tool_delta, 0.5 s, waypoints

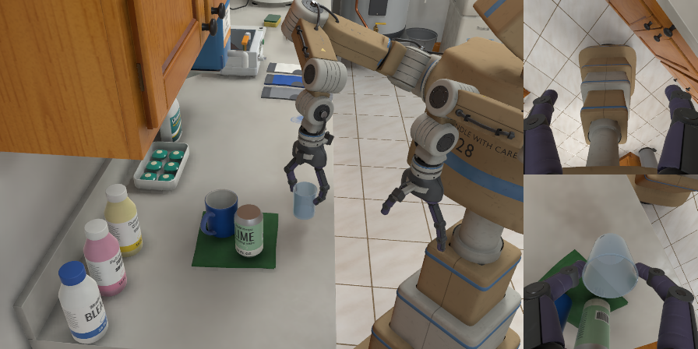R 106 764 967, -4 100 -5, 72 -1 -69, 54, tips 0 -36 146, 0 35 146. L 326 733 811, 0 100 0, -63 0 78, 126, tips 0 75 146, 0 -74 147. Camera 1777, 0 59 81, 100 0 0

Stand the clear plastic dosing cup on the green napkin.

R444452500501500509485t500503500i500496499 L500500500
